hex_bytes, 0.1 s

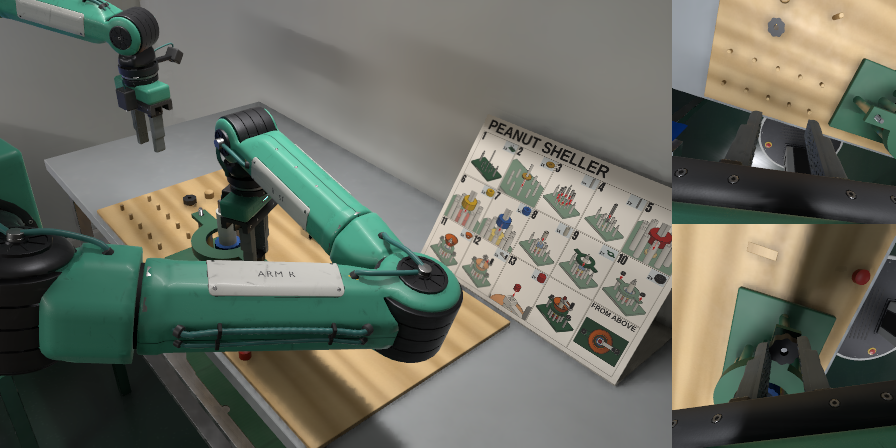R -125 597 838, 1 100 1, -40 1 -92, 27. L -349 522 1094, 0 100 0, 75 0 -67, 44. Camera 723, 1 54 84, 100 -1 0

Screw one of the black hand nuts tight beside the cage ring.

7F38067FF7FF8049C7C9580080080080080080099E
